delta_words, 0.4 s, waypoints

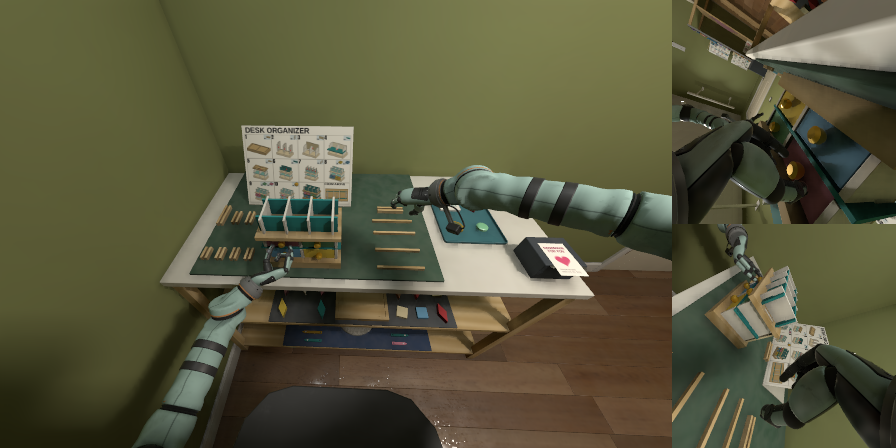R 186 426 457, 1 91 42, -93 -15 35, 22, tips 13 15 104, 12 64 105, 5 37 62. L -160 517 392, 7 -26 96, -100 -1 7, 23, tips 13 -15 105, 13 -64 106, 5 -37 62. Base. Camera 1429, 0 73 69, 100 0 0

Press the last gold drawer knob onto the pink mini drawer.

R right 0 open 1t500500500i500500500m500500500 L left 7 up 8 near 46 open 1t500500500i500500500m500500500 B500500500
